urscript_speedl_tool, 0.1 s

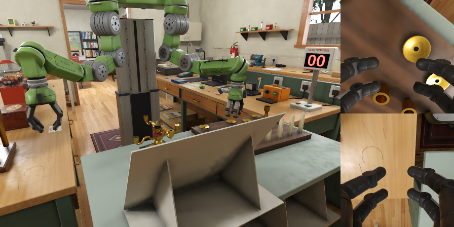R -461 291 713, 0 100 0, 89 0 45, 29, tips 18 -23 147, 18 22 147, -18 22 147, -18 -22 147. L 318 373 997, -1 100 0, 52 0 85, 45, tips 18 31 130, 18 -31 130, -18 -31 130, -18 30 130. Base. Camera 1321, -1 33 94, 100 2 0

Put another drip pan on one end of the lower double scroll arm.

speedl(in_tool([0.000, 0.000, 0.000, 0.00, 0.00, 0.00]), a=5) # right
rq_move(195) # right
set_thumb([0.000, 0.000, 0.000]) # right
set_index([0.000, 0.000, 0.000]) # right
set_middle([0.000, 0.000, 0.000]) # right
set_ring([0.000, 0.000, 0.000]) # right
speedl(in_tool([-0.130, 0.196, 0.063, -0.01, 0.02, -0.22]), a=5) # left
rq_move(163) # left
set_thumb([0.000, 0.000, 0.000]) # left
set_index([0.000, 0.000, 0.000]) # left
set_middle([0.000, 0.000, 0.000]) # left
set_ring([0.000, 0.000, 0.000]) # left
set_base([0.000, 0.000, 0.00])
